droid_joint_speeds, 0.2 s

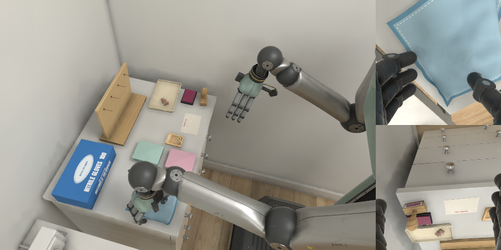R joints -12 -1 4 131 2 -104 -97, 419 -260 927, 25 0 -97, 0 100 0, 126, tips 0 -75 145, 23 74 147, 0 74 147, -23 74 147. L joints 27 -2 -9 70 20 -98 38, 614 189 842, 0 0 -100, -67 -75 0, 61, tips 0 45 145, 23 -34 147, 0 -34 147, -23 -36 147. Torso joints 839. Camera 452 456 1714, 12 -57 -81, -97 -26 4

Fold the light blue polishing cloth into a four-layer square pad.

[0.00, 0.00, 0.00, 0.00, 0.00, 0.00, 0.00, 0.00, 0.000, 0.000, 0.000, 0.000, 0.000, 0.000, 0.000, 0.000, 0.000, 0.000, 0.000, 0.000, 0.04, 0.00, -0.07, -0.04, 0.33, 0.00, 0.44, 0.61, 0.000, -0.025, 0.000, 0.000, 0.005, 0.000, 0.000, 0.008, 0.000, 0.000, 0.025, 0.000, 0.000]
